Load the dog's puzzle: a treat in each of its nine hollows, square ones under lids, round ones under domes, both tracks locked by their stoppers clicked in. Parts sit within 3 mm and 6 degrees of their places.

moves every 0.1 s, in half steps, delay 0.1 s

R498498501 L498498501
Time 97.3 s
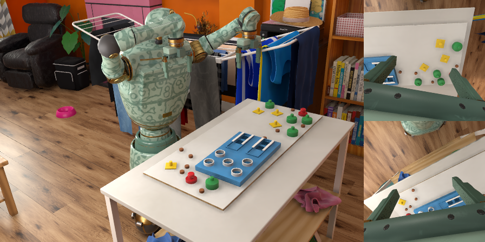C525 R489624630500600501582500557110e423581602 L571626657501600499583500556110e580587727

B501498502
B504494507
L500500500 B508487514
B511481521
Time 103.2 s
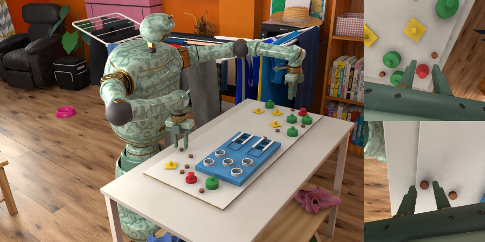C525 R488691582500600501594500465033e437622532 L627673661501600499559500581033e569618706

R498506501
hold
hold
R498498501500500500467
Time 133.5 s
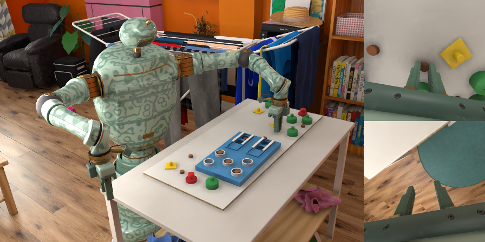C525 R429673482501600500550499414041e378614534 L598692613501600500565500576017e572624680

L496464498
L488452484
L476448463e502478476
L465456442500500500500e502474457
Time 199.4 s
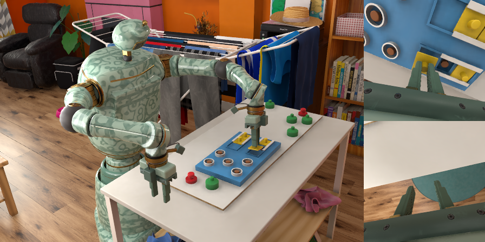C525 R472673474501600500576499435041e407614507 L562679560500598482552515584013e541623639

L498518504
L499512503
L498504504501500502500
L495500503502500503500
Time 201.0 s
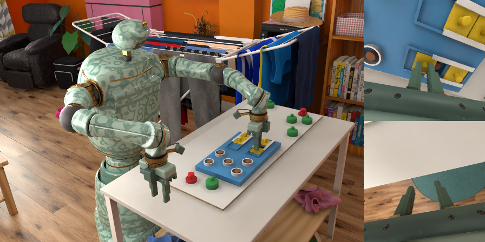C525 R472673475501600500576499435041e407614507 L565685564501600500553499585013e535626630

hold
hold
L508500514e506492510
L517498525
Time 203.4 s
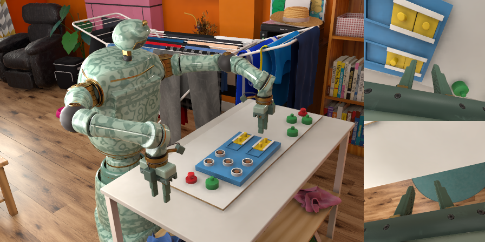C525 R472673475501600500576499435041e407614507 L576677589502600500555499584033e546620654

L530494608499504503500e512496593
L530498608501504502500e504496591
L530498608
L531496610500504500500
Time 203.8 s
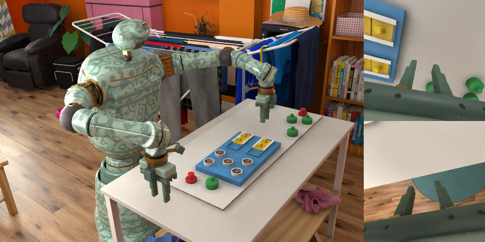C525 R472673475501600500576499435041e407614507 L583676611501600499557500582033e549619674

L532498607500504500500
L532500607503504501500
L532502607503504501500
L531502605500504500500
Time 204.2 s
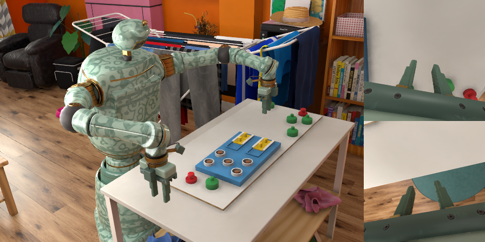C525 R472673475501600500576499435041e407614507 L590676634501600500560500580033e547620691

L532504607500504500500
L531506605500504500500
L531508605500504500500
L532510607500504500500
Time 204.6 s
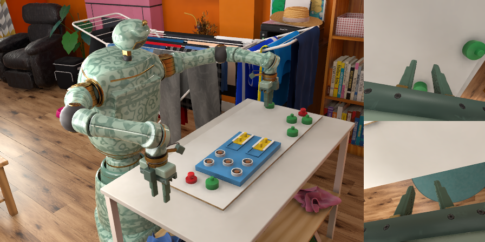C525 R472673475501600500576499435041e407614507 L597677656501600499562500578033e543623704

L531510605502504499500
L530512604502504499500
L525510588
L520508568500502500500
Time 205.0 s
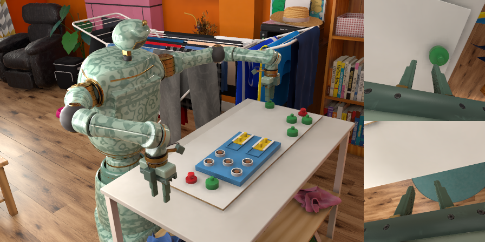C525 R472673475501600500576499435041e407614507 L603680678501600499564500576033e539625712

L510504536
hold
hold
hold
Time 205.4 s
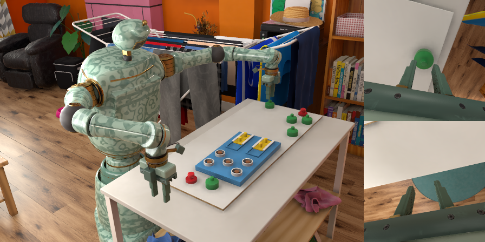C525 R472673475501600500576499435041e407614507 L605681684501600499565500576033e539625714

L500498500
hold
L500506500
L500520500
L500530500
L499526498
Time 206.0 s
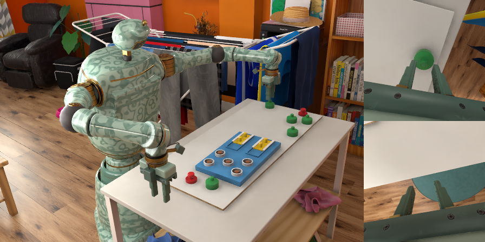C525 R472673475501600500576499435041e407614507 L605683684501600499565500576033e539626713

L497516499
hold
hold
L500500500
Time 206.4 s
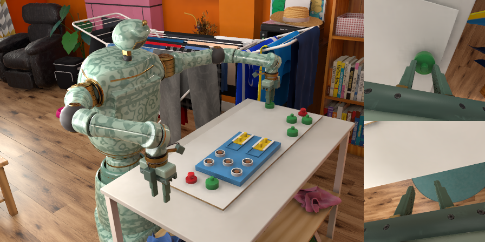C525 R472673475501600500576499435041e407614507 L605687684501600499565500576033e539627713

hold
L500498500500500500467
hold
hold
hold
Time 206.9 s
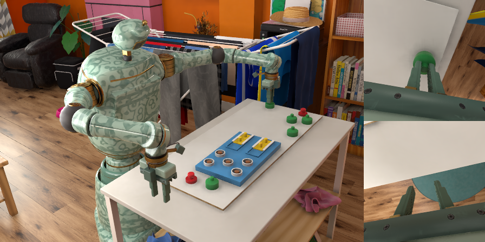C525 R472673475501600500576499435041e407614507 L605687684501600499565500576014e539627713

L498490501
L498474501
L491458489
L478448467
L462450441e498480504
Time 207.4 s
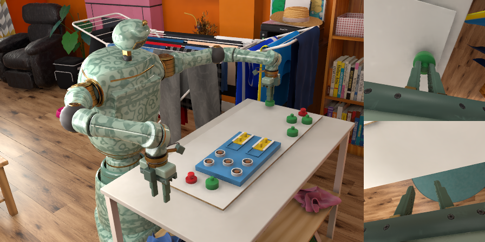C525 R472673475501600500576499435041e407614507 L605682683501600499565500576015e539626714

L449464423
L442476411
L438484409
L438486404
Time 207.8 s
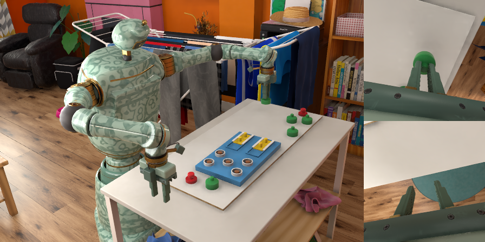C525 R472673475501600500576499435041e407614507 L595674668501600500565499576014e538623714

L438488404
L438490404
L438492404
L439494406e521484453
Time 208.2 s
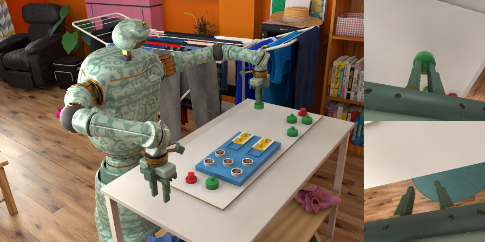C525 R472673475501600500576499435041e407614507 L582672649501600500565500576014e541621709

L439492406e521480445
L437492407e519478442
L437492407e517482439
L437492407
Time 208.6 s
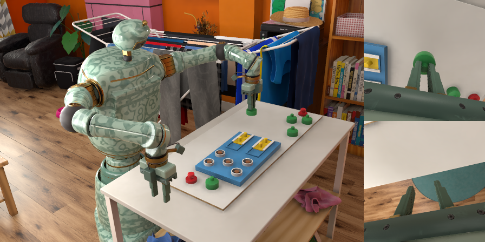C525 R472673474501600500576499435041e407614507 L569670629501600500565500576014e545618698

L438496409
L437498407
L437498407
L439498406
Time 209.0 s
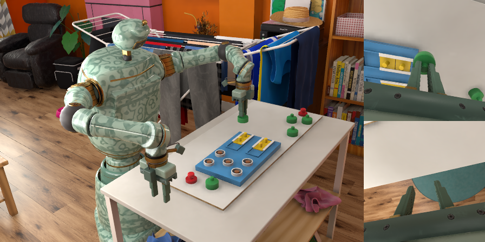C525 R472673475501600500576499435041e407614507 L556670609501600500565500576014e548615681

L439498406
L439502406
L440504408
L440506408
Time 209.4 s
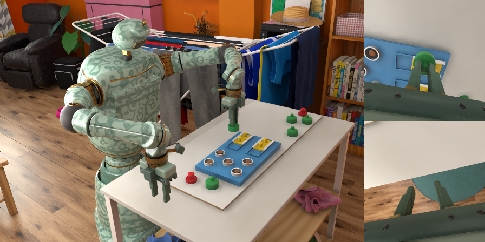C525 R472673475501600500576499435041e407614507 L543670589501600500565500576014e547612662

L441508410
L440510408
L442512407
L441512405
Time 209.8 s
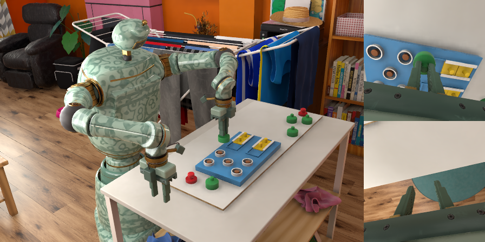C525 R472673475501600500576499435041e407614507 L530672570501600500565500576014e541612642

L441512405
L447512415
L456510431
L473506455
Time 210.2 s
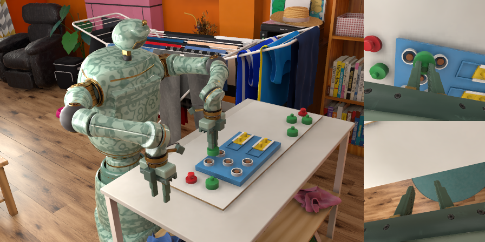C525 R472673474501600500576499435041e407614507 L518675550500600500565500576014e528615622

L488502479
hold
hold
hold
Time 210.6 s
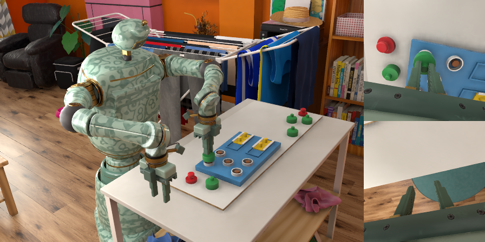C525 R472673475501600500576499435041e407614507 L514675544501600499565500576014e523616617

L499506503
L499512503
L501518502
L501518502
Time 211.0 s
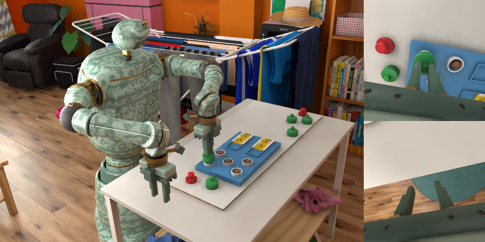C525 R472673475501600500576499435041e407614507 L514677545501600499565500576014e523617617

L499518503
L499514503
hold
L500500500
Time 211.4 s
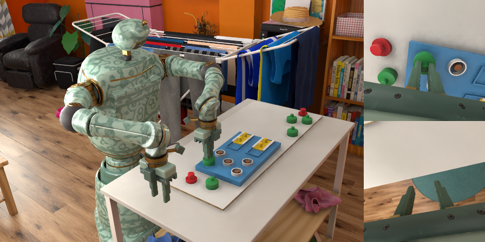C525 R472673475501600500576499435041e407614507 L514681545501600499565500576014e524620617

hold
hold
L498500501499500498518
hold
hold
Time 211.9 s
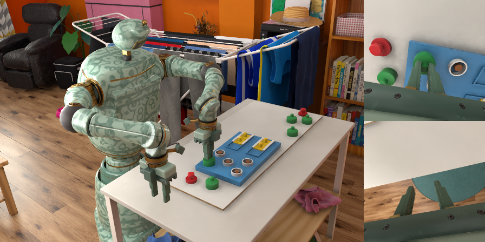C525 R472673475501600500576499435041e407614507 L514681545501600499565500576026e524620617

hold
L500494500
L500474500
L504456502
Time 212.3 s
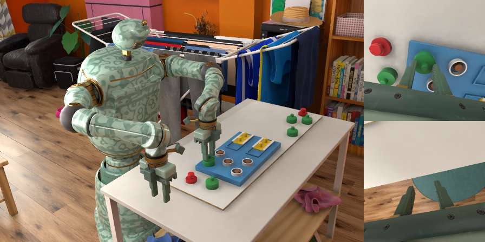C525 R472673475501600500576499435041e407614507 L515681545501600499565500576032e524620617

L527462507
L556478511
L577488515
L583492518
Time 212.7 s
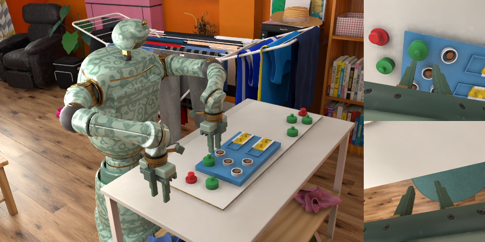C525 R472673475501600500576499435041e407614507 L522674546501600499565500576032e525616619

L590498521
L587504520
L575508516
L554510512
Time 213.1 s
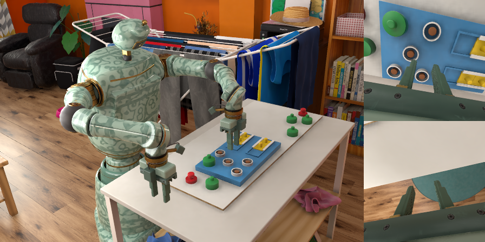C525 R472673475501600500576499435041e407614507 L541674550501600499565500576032e528618622

L530506508
hold
hold
hold
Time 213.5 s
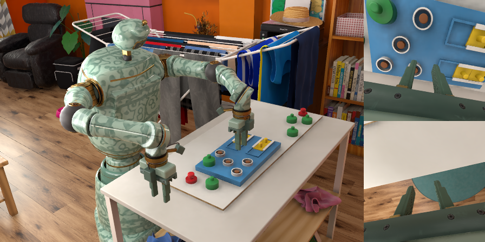C525 R472673475501600500576499435041e407614507 L547675551501600499565500576032e529620622

hold
hold
B500500490
B501499473
B501499456
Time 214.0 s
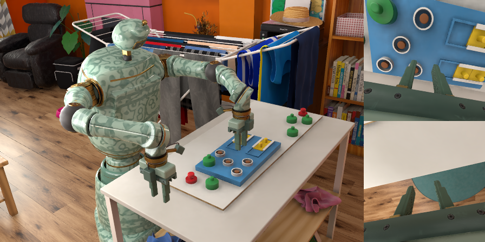C525 R471673474501600500576499435041e405614507 L546675550501600499566500575032e529620621

B501499444
B501499438
B502499439
B501499448
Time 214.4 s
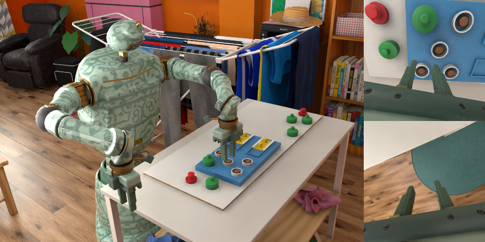C525 R444673466501600500565499424041e384614508 L529675529501600499576500565032e523620602

B501499463
B501499481
hold
hold
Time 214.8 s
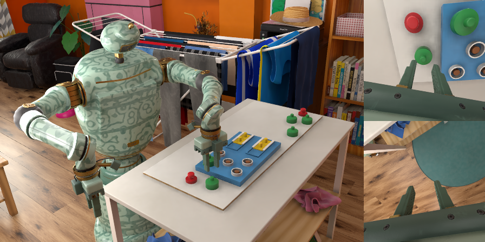C525 R423673462501600500556499417041e369614511 L515675516501600499583500556032e517620589

hold
hold
L498528501
L498556501
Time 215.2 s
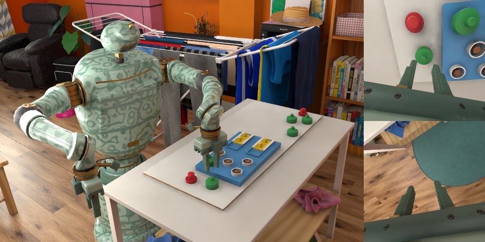C525 R423673462501600500556499417041e369614511 L515675516501600499583500556032e517620589

L498560501
L498540501500500500500
L498520501
hold
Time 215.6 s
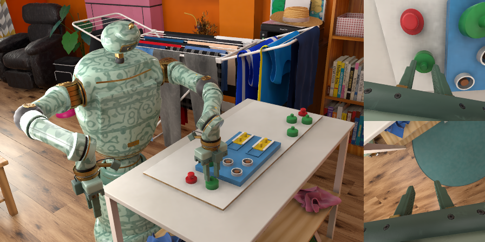C525 R423673462501600500556499417041e369614511 L515686516501600499583500556032e517626589

hold
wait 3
L498496501
hold
hold
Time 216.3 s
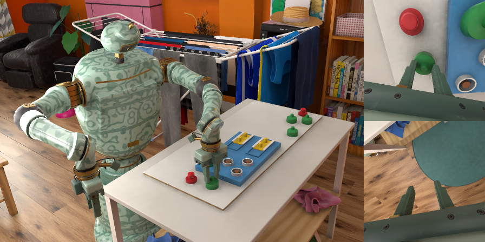C525 R423673462501600500556499417041e369614511 L515687516501600499583500556032e517627589

hold
L500500500500500500468
hold
hold
hold
